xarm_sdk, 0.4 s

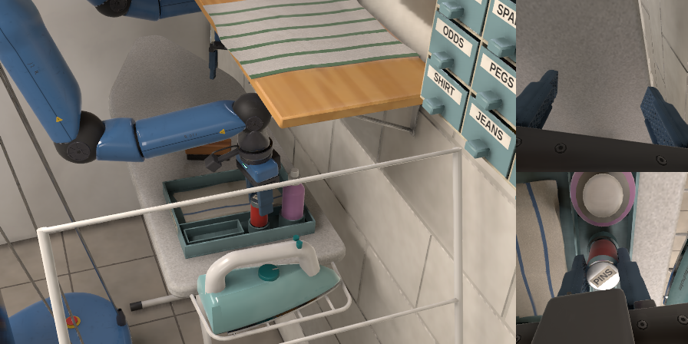R 527 -273 958, 10 2 -99, 21 -98 1, 35. L 598 258 961, -11 -22 -97, 90 -44 0, 94. Base. Camera 194 -1385 1890, 23 77 -59, 96 -27 2
right.set_servo_cartesian([526.6, -273.0, 958.4, 179.7, -6.0, 12.1])
right.set_gripper_position(316)
left.set_servo_cartesian([597.6, 257.9, 961.2, -179.9, 14.1, 64.1])
left.set_gripper_position(846)
base.move(0.0, 0.0, 0.0)

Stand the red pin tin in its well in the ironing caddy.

right.set_servo_cartesian([526.0, -272.7, 947.8, 179.7, -6.0, 12.2])
right.set_gripper_position(0)
left.set_servo_cartesian([597.5, 258.0, 961.2, -179.9, 14.1, 64.1])
base.move(-0.1, -0.2, 0.0)
